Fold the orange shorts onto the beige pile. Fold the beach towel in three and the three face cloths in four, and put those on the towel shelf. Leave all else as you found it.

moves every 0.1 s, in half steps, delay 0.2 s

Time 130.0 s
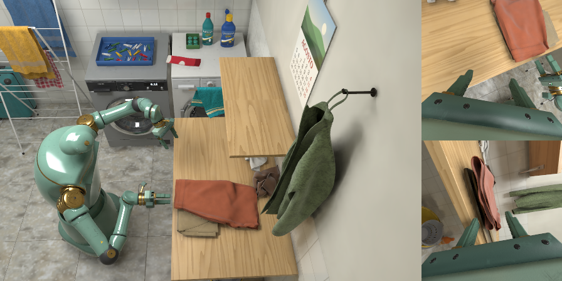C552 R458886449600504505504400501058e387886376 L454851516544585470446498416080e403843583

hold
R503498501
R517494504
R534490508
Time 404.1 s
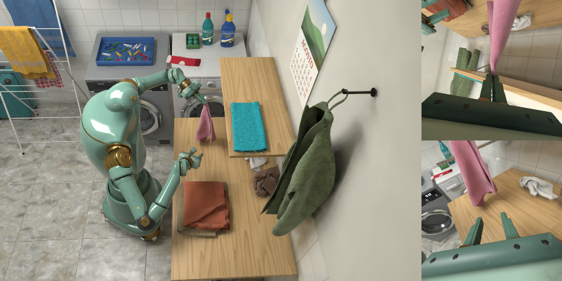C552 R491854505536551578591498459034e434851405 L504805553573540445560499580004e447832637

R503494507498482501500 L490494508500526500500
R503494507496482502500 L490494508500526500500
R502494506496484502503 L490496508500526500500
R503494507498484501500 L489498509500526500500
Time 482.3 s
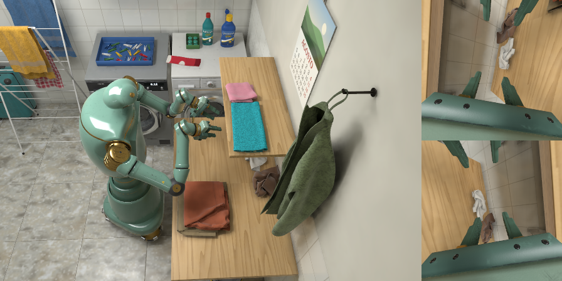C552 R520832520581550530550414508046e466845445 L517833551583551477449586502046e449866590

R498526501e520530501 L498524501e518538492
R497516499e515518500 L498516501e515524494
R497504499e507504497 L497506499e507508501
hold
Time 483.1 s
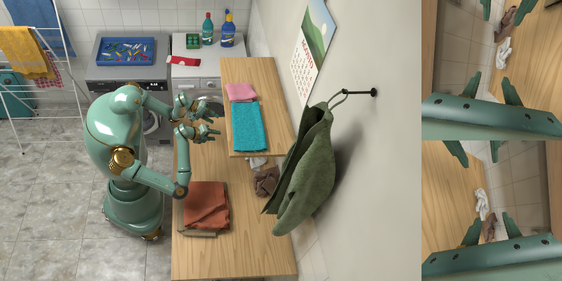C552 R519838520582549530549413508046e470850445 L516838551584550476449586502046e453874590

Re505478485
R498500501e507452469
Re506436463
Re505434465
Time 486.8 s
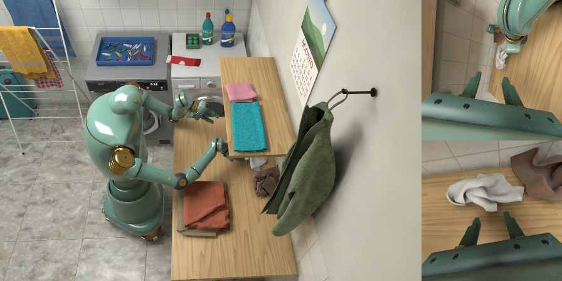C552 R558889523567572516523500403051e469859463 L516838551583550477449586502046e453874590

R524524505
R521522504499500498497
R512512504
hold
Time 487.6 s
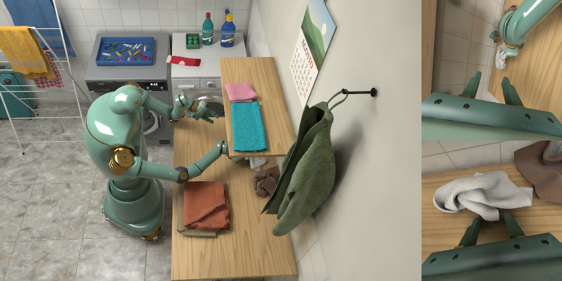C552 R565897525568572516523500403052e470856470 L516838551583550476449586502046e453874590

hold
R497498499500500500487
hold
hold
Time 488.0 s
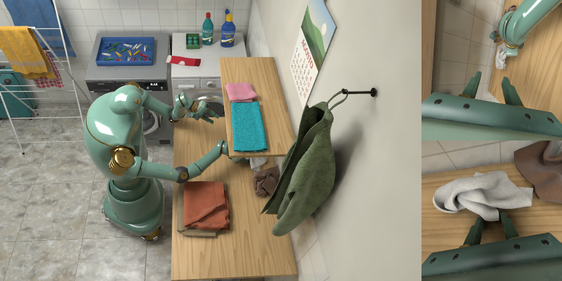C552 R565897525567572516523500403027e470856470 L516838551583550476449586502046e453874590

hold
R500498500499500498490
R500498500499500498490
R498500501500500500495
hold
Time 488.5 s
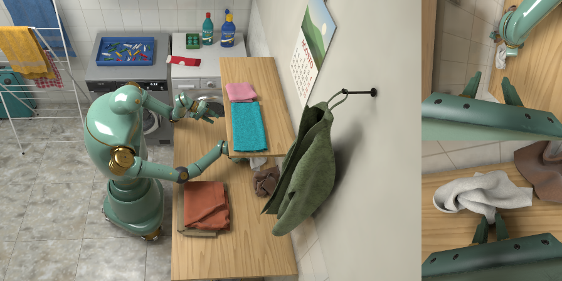C552 R565897525568572516523500403016e470856470 L516838551583550476449586502046e453874590

R500498500500500500493
R500498500500500500493
hold
hold
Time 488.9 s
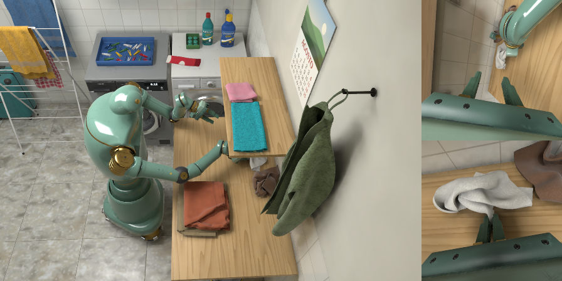C552 R565897525568572516523500403007e470856470 L516838551583550476449586502046e453874590

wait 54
R500500500
hold
R500500500
hold
hold
R498492501 L498498512512496497503
R496484502 L497496523524492496496
R496478502501500497500 L494496528528490495500
R496478500 L494496526528490495500
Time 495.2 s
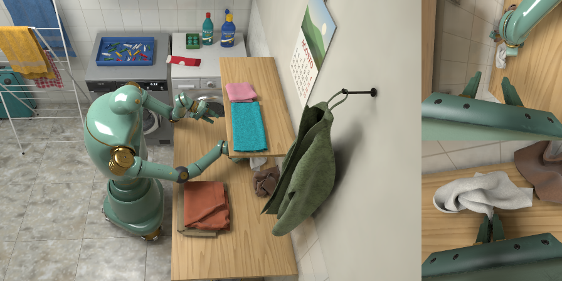C552 R565897525568572516523500403007e470856470 L516838552584550479450586504049e453873590

R496480500 L495496526528490495500
R496478500499500498500 L495496526528492495497
R494470500500500496500e504494483 L495496526528502495500
R491464499502500495500 L495494526530514494500
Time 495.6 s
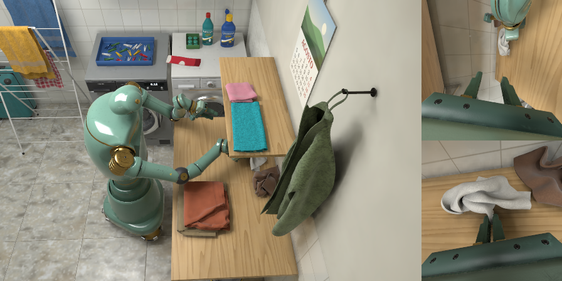C552 R564892525568571516523500403007e470856469 L515837558587550496452586519042e454872591

R491460499501500493500 L495496524530520494500
R491462499501500493500 L495496524530522494500
R490462502501500493500 L497496523530522494500
R491462499500500494500 L497498523530522494503
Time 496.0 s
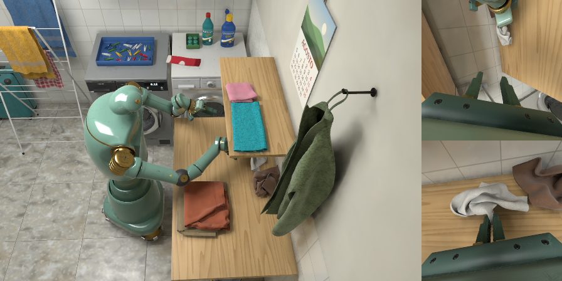C552 R563885525571568517523500403007e471855465 L515836564589546500458581540039e454870600

R491460499500500494500 L497498523530522494500
R492462501502500495500 L495498524527522493494
R491462499502500495500 L495496524527522493500
R491464499501500493500 L494496522528520495500
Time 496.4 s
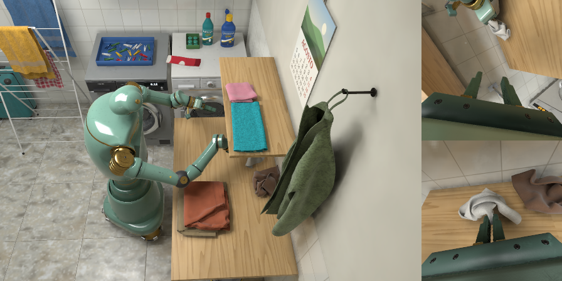C552 R561877525574565517523499403007e471855463 L515835569590543496469571564042e452866615

R494478500 L496496512518512497500
hold
hold
hold
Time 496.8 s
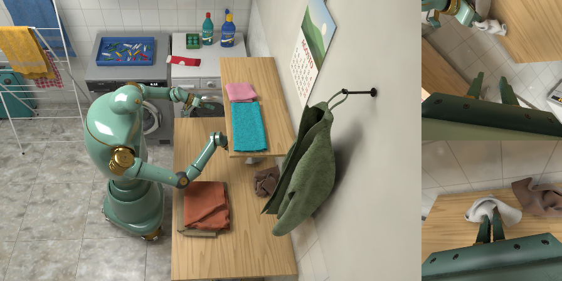C552 R560871526577562518523500403007e471855461 L514834573591541491481559579035e448862626

L498500501
hold
hold
hold
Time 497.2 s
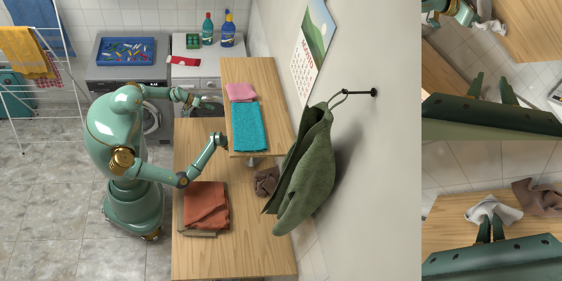C552 R560871526577562518523500403007e471855461 L514834573591541491481559579035e448862626

hold
hold
L500500500
hold
L500500500
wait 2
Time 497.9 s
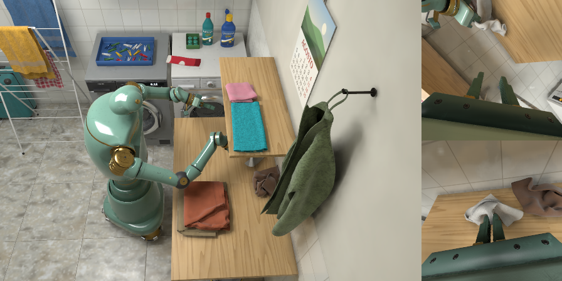C552 R560871526577562518523500403007e471855461 L514834573591541491481559579035e448863626

B497501500
B487504500
B474508500
B461513500
B451516500
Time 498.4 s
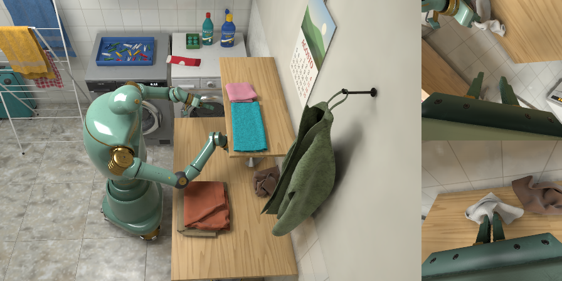C552 R557872526576562518523500403007e469855462 L512835574591542491481558579035e446863627

B445518500
B442519500
B444518500
B449517500
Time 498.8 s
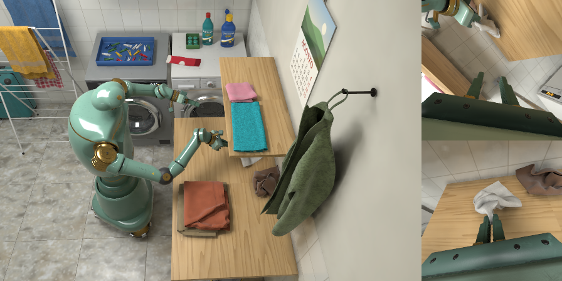C552 R535871532577562518523500403007e449855467 L489834580591541491481559579035e426863632

B460514500
R504502498 B472509500
B485505500
hold
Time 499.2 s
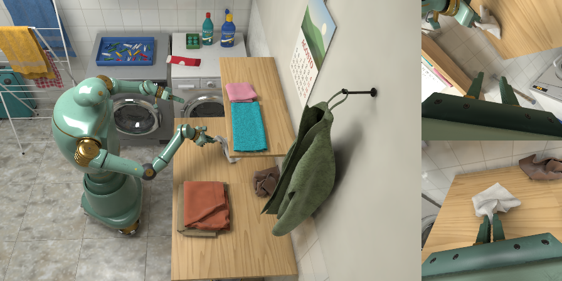C552 R513871538577562518523499403007e425855474 L468834586591541491481559579035e402863639

hold
hold
hold
hold
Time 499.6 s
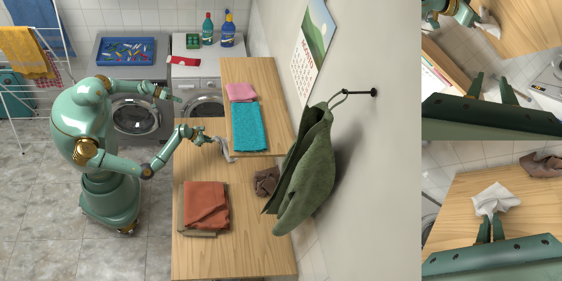C552 R513871538576562518523500403007e424855474 L467835586591541491481559579035e401863639

hold
hold
hold
R491466499500500496500 L501498502510508494500
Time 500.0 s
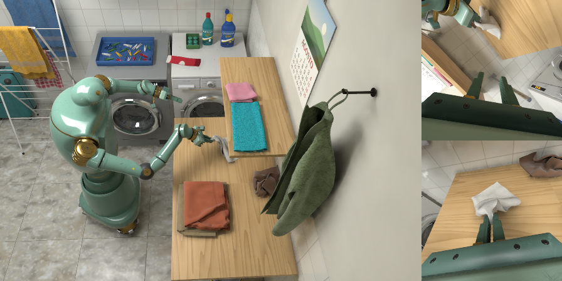C552 R513871538577562518523500403007e424855474 L467834586591541491481559579035e401863639

R485436500501500493500 L503500503521518487500
R481420501503500490500 L502500506526522485500
R480424504503500490500 L502500504526522485500
R482424503503500490500 L502500504526520485500
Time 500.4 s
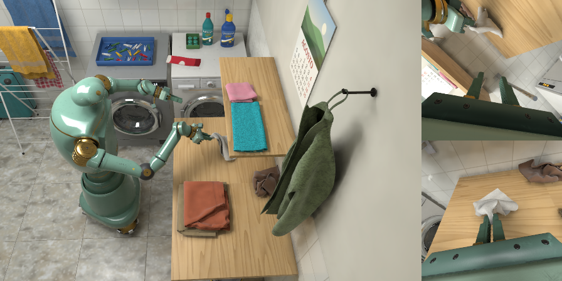C552 R511862538579559519523499403007e425854473 L468834586592537488491551585035e399862643

R484422502503502490500 L499502503526520485503
R482422503503502490500e510474498 L499502503524522486500
R479422502503500490500 L501500502524522486495
R482428503501500491500 L503504497520522485500
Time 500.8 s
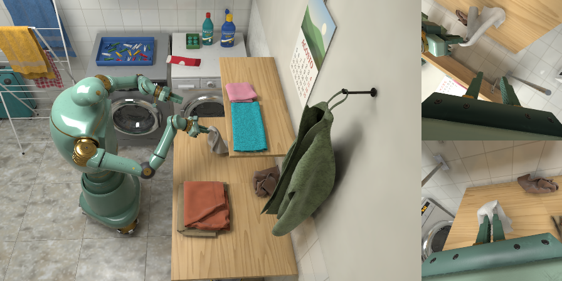C552 R507846539583553519523500403006e426851473 L469834586593530480509533594038e393859651

R484432504501500491500 L506512489516524487500
R486434508503500490500 L507516484513526488500
R486434508503500490500 L506514482513526488500
R487436510503500490500 L504512483513524488500
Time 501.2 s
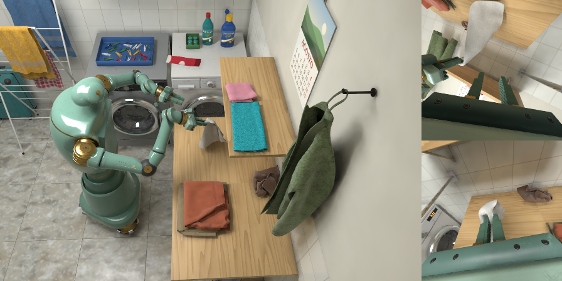C552 R504831540586547520523499403006e428845474 L470836585592525469527518594033e387856657

R487434512503500490500 L504512483514526488500
R489434511503500490500 L506514482513526488500
R491440510503500490500e506468510 L506514482513524490500
R493462505 L502508488508514494500
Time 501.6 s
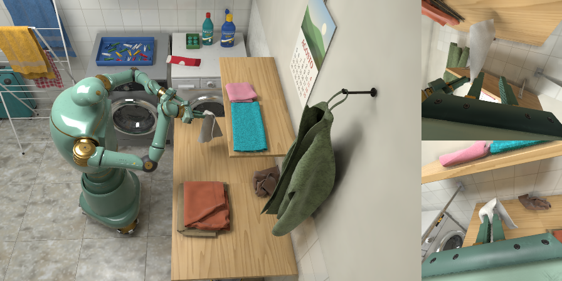C552 R501817542589541521523500403006e429840477 L472838581586521454546505589033e383854661

hold
R498498501499502498500
hold
hold
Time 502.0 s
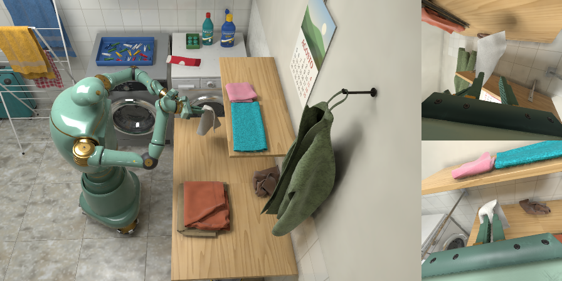C552 R500811543590537521523499403006e430836478 L472840579583521448553499585033e383852662

hold
hold
hold
L498498501
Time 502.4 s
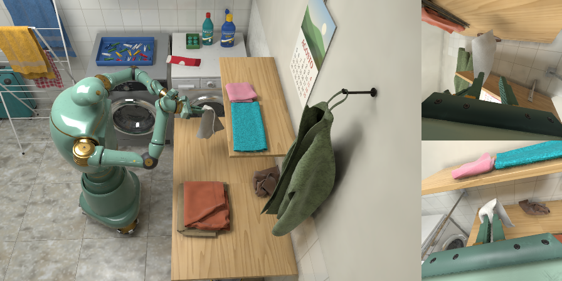C552 R500811543591537521522499403006e430836479 L472840579583521448553500585033e383852662

hold
hold
hold
hold
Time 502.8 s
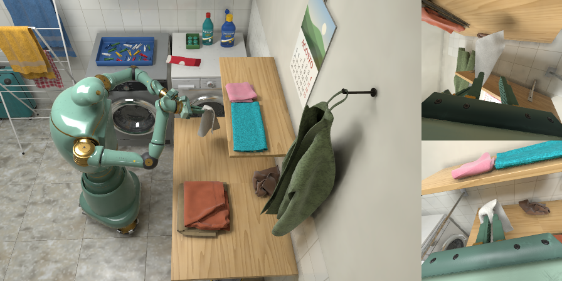C552 R500811543591537521522499403006e430836479 L472840579583521448553500585033e383852662

hold
hold
hold
hold
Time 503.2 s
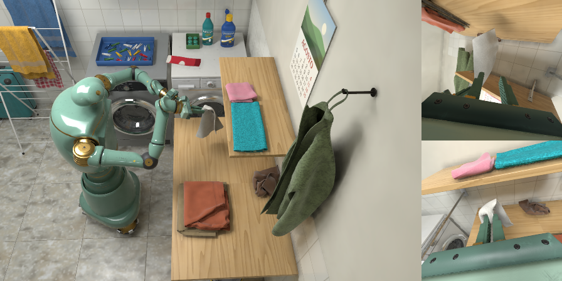C552 R500811543591537521522499403006e430836479 L472840579583521448553500585033e383852662

hold
hold
hold
hold
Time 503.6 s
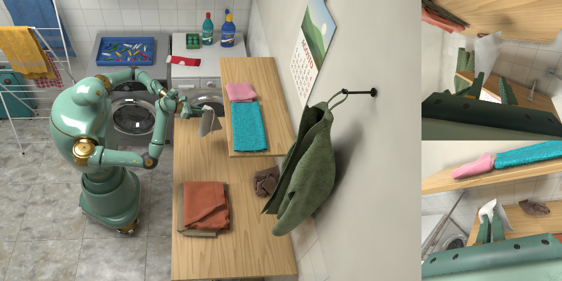C552 R500811543591537521522499403006e430836479 L472840579583521448553500585033e383852662

hold
hold
hold
hold
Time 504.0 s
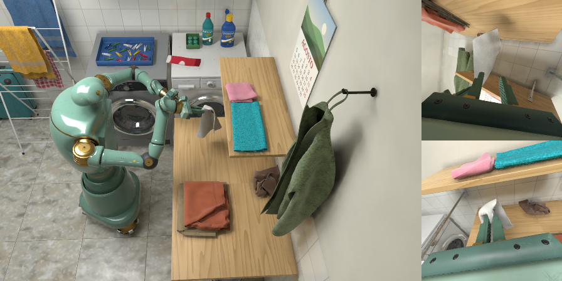C552 R500811543591537521522499403006e430836479 L472840579583521448553500585033e383852662

hold
hold
hold
hold
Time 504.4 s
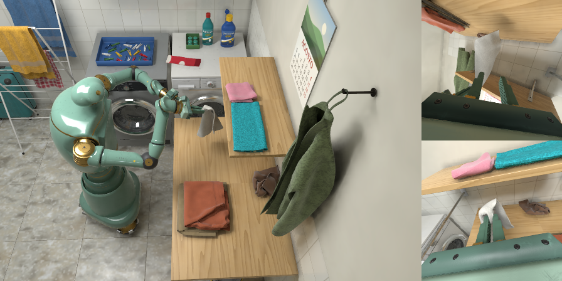C552 R500811543591537521522499403006e430836479 L472840579583521448553500585033e383852662

hold
hold
hold
hold
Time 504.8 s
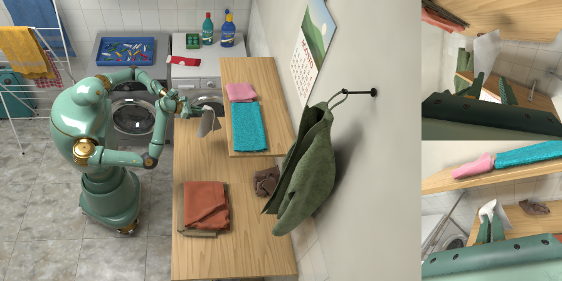C552 R500811543591537521522499403006e430836479 L472840579583521448553500585033e383852662

hold
hold
hold
hold
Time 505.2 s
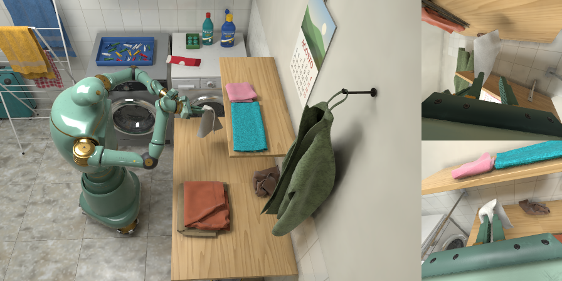C552 R500811543591537521522499403006e430836479 L472840579583521448553500585033e383852662

hold
hold
hold
hold
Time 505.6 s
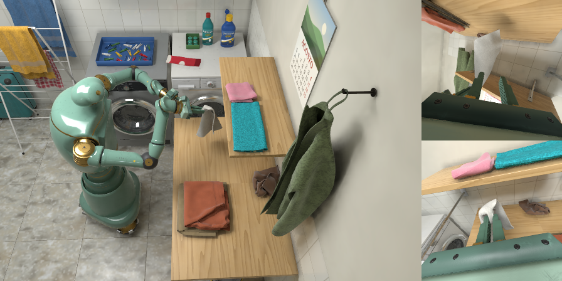C552 R500811543591537521522499403006e430836479 L472840579583521448553500585033e383852662

hold
hold
hold
hold
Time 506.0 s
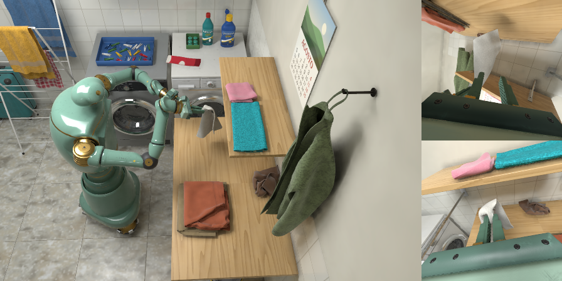C552 R500811543591537521522499403006e430836479 L472840579583521448553500585033e383852662

hold
hold
hold
hold
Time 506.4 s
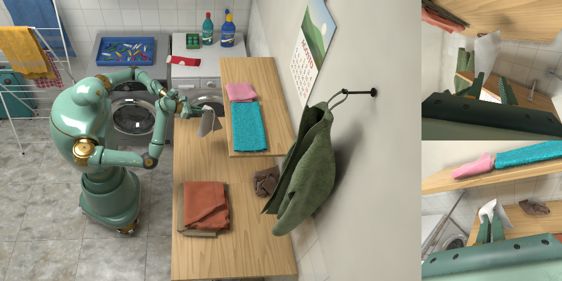C552 R500811543591537521522499403006e430836479 L472840579583521448553500585033e383852662

hold
hold
hold
hold
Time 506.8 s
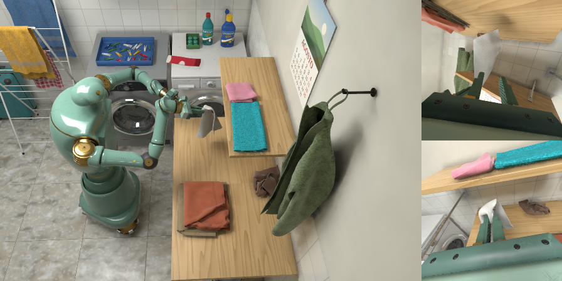C552 R500811543591537521522499403006e430836479 L472840579583521448553500585033e383852662

hold
hold
hold
hold
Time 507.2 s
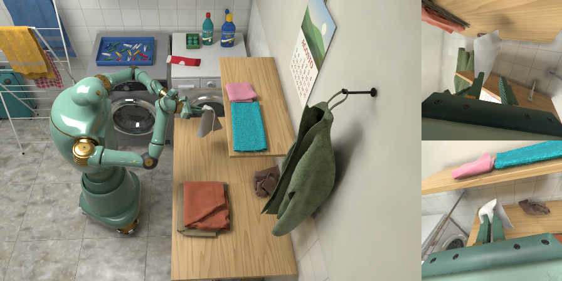C552 R500811543591537521522499403006e430836479 L472840579583521448553500585033e383852662

hold
hold
hold
hold
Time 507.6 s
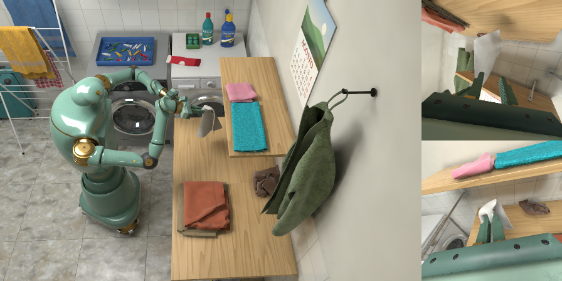C552 R500811543591537521522499403006e430836479 L472840579583521448553500585033e383852662

hold
hold
hold
hold
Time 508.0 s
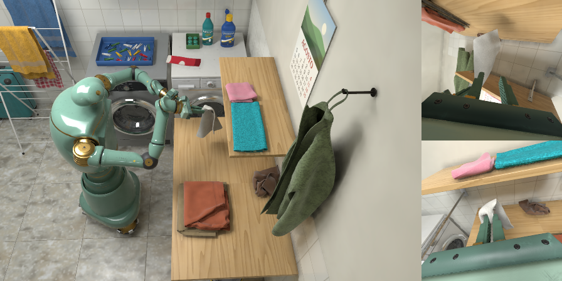C552 R500811543591537521522499403006e430836479 L472840579583521448553500585033e383852662

hold
hold
hold
hold
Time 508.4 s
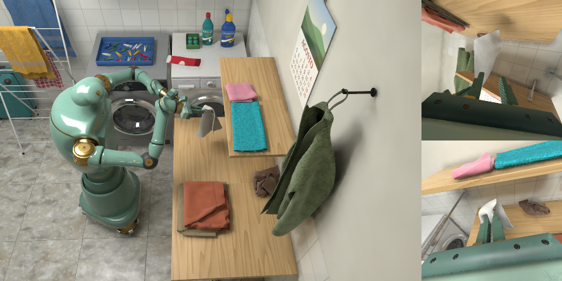C552 R500811543591537521522499403006e430836479 L472840579583521448553500585033e383852662

hold
hold
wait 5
R497492499 L497498499486498503500
R495484498 L497498499471496508500
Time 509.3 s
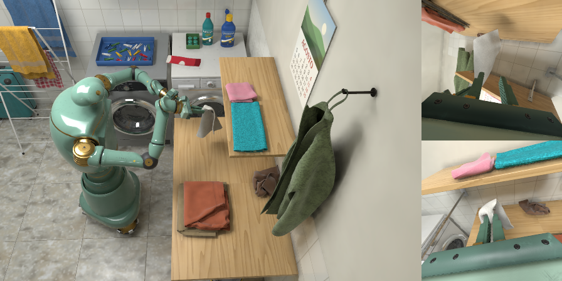C552 R500811543591537521522499403006e430836479 L472840579583521448553500585033e383852662

R493480499 L497500497465494510500
R494480500 L497500497465494510500
R495482498 L497500497465494510500
R493482499 L497498497465494510500e488548475
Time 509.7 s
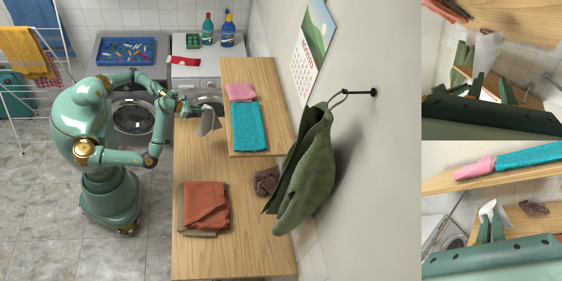C552 R500808543590537521523499403006e431834479 L472840579584515447550520584033e381858660

R493482499 L497498497465494510500
R494482500 L497500497465494510505
R494482500 L497498497465494510500
R494482500 L497498497465494510497
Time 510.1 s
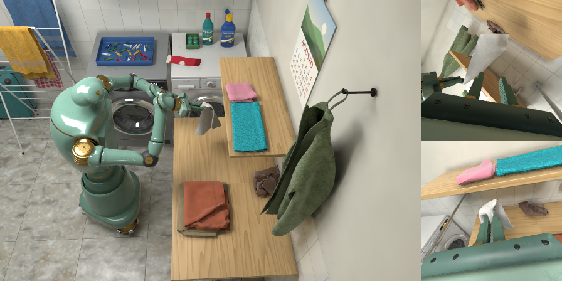C552 R499804543591537521522499403006e431832480 L472841579585508448544544578033e378868655

R496480500 L497498499465494510500
R495482498 L497500499465494510500
R493482499 L497500499465494510500
R493482499 L497500499467494509500e483548449
